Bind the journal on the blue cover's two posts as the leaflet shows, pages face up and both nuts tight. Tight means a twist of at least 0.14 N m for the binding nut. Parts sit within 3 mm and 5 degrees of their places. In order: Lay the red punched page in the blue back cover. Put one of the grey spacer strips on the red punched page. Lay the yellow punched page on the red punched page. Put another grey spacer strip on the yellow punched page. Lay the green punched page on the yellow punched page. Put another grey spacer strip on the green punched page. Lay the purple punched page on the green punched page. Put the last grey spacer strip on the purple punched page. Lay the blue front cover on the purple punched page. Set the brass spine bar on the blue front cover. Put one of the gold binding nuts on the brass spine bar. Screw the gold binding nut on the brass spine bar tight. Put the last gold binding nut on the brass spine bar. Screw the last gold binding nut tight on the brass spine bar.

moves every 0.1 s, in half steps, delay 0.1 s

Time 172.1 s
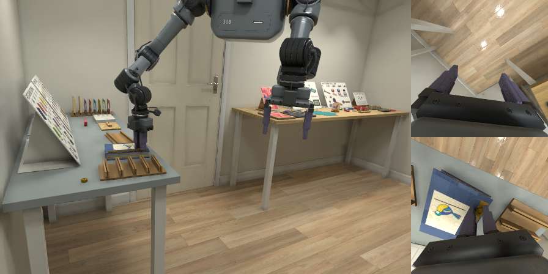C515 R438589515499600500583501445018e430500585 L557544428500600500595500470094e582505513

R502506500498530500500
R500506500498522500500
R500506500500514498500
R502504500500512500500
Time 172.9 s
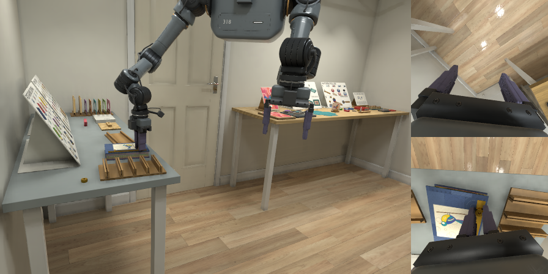C515 R438589515499600500566500425018e433501587 L557544428500600500595500470094e582505513

R502506500500512500500
R502506500500510500500
R500506502500510500500
R500506502500512500500
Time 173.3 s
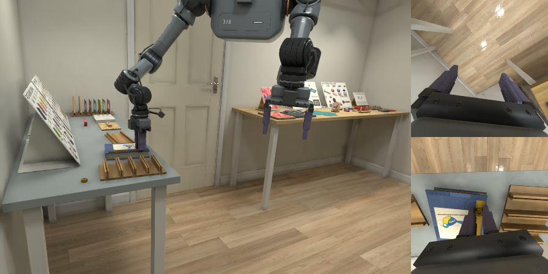C515 R438589514499600500560501420018e433502587 L557544428500600500595500470094e582505513

R502506502500512500500
R502506502500510500500
R502506502500510500500
R500500500500498500500
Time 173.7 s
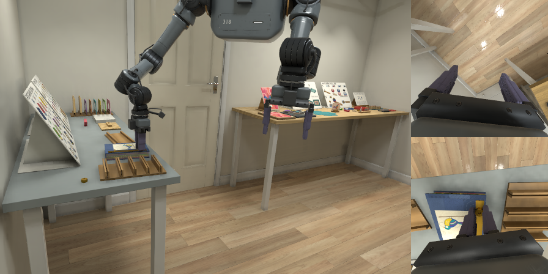C515 R438589514499600500554500416018e434502587 L557544428500600500595500470094e582505513

hold
hold
hold
hold
R500500500500502500500
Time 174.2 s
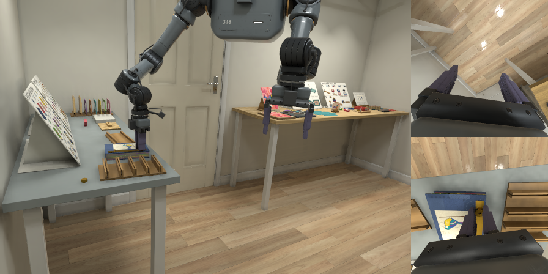C515 R438589515499600500555500417018e434502587 L557544428500600500595500470094e582505513

R500504500500506500500
R500508500500512500500
R500510500500518500500
R502508502500520500500
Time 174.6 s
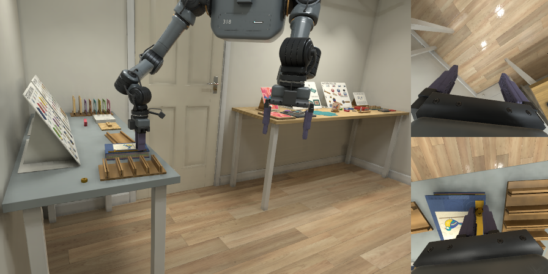C515 R438589514499600500549500413019e435503587 L557544428500600500595500469094e582505513

R502506502500516500500
R502506502500512500500
R502508502500510500500
R502508502500508500500
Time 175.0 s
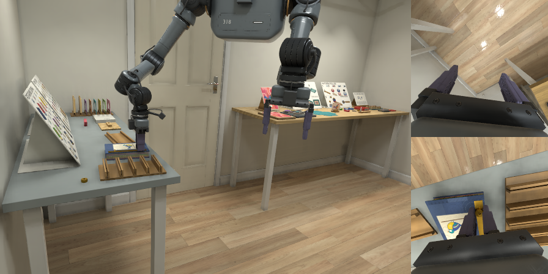C515 R438589514499600500541500409018e436504587 L557544428500600500595500470094e582505513

R502508502500508500500
R502506502500510500500
R502506502500514500500
R502508502500516500500
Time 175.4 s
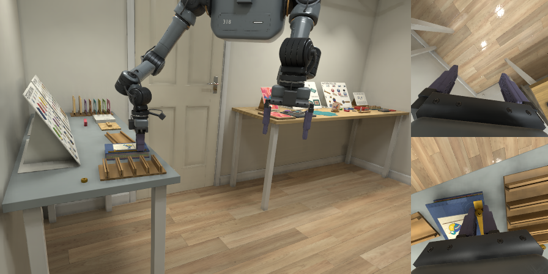C515 R438589514499600500534500406018e437504588 L557544428500600500595500470094e582505513

hold
hold
R502506502500504498500
R502506502500508498500
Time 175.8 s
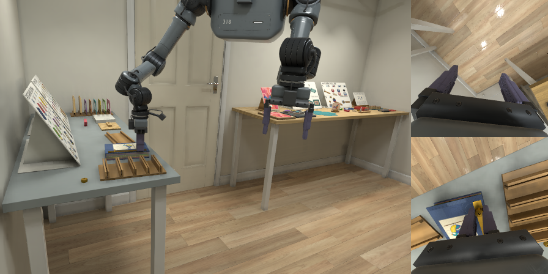C515 R438589514499600500529500404018e437504588 L557544428500600500595500470094e582505513

R502506502502512500500
R502506502502516500500
R502508502500516500500
R502506502500516500500
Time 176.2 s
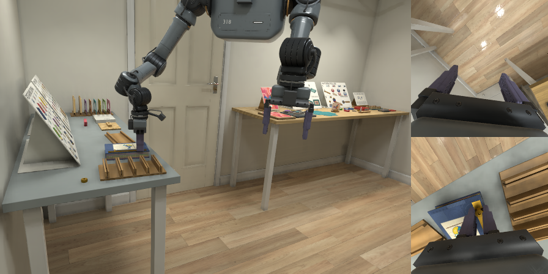C515 R438590514499600500519500402018e438505588 L557544428500600500595500470094e582505513

R502506502500518500500
R502508502500518500500
R502500500500498500500
hold
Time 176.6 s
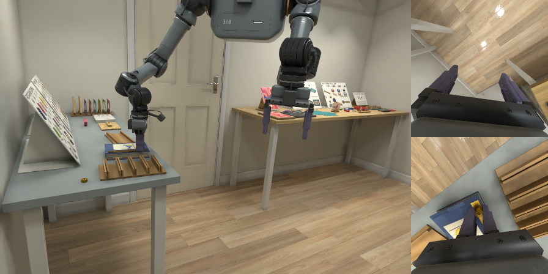C515 R438590514499600500513500401018e439506588 L557544428500600500595500470094e582505513

R500500500
hold
hold
R498500500500500500518
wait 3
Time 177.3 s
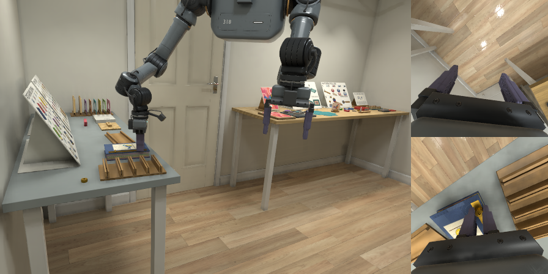C515 R438590514499600500514500401018e439506588 L557544428500600500595500470094e582505513

hold
hold
hold
R500494500
R500488502
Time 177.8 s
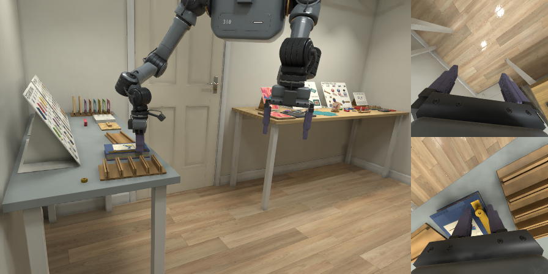C515 R438589514499600500514500401036e439506588 L557544428500600500595500470094e582505513

R500482502
R500476502
R500478500
R500484500
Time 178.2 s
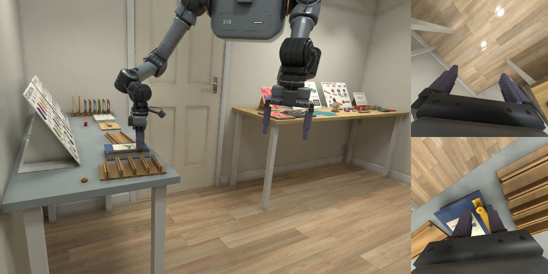C515 R438585515499600500514500401036e439506588 L557544428500600500595500470094e582505513

R500492500
hold
hold
B503502504
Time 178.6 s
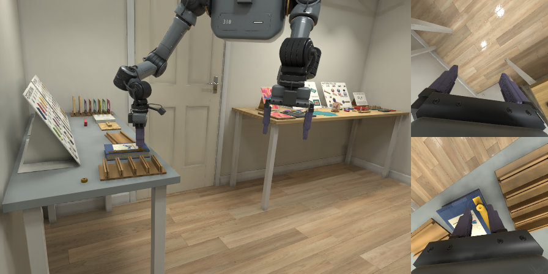C515 R438584515499600500514500401036e439505588 L557544428500600500595500470094e582505513

B512509517
B523520535
B531530549
B534533553
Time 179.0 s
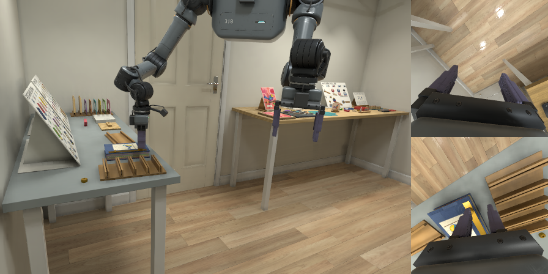C515 R446583499499600500521500402036e444505567 L571544422500600500597500477094e593506506

B532528547
B523519534
B511508516
R495500507
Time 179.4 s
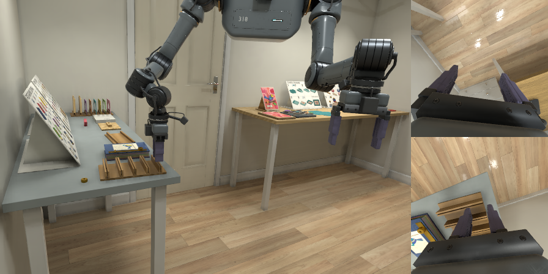C515 R465583471499600500533500406036e451506544 L600543411500600500599500489094e607505499

hold
hold
hold
hold
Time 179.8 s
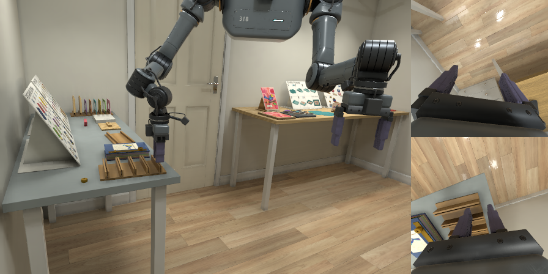C515 R464583473499600500533500406036e451505545 L598544412500600500599500489094e606505499

hold
hold
R487498492500496500500
R472494483500492500500
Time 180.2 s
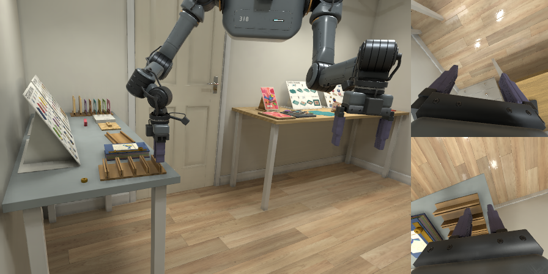C515 R464583473499600500534500406036e450505544 L599544412500600500599500489094e606505499

R446486471500484500500
R425480465500476500500
R408472461500474500500
R402470462500472500500
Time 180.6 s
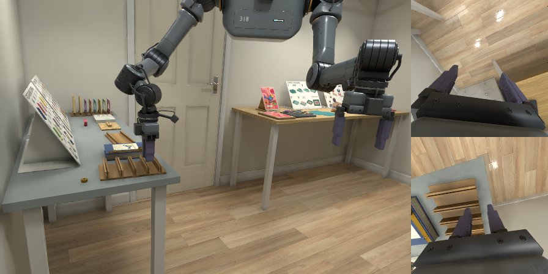C515 R450580466499600500547500412036e444499537 L599544412500600500599500489094e606505499

R400466458500470500500
R400462456500470500500
R402462456500468500500
R406464461500468500500
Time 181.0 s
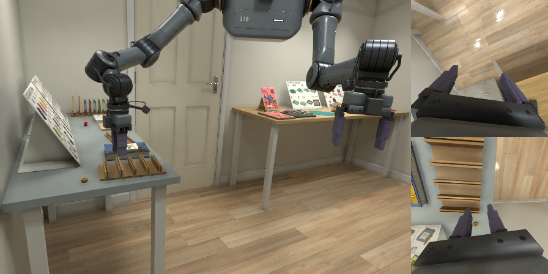C515 R428572457500600500566500424036e437489526 L599544412500600500599500489094e606505499

R415464468500470500500
R424466475500472500500
R448478484500480502500
R469488492498488502500
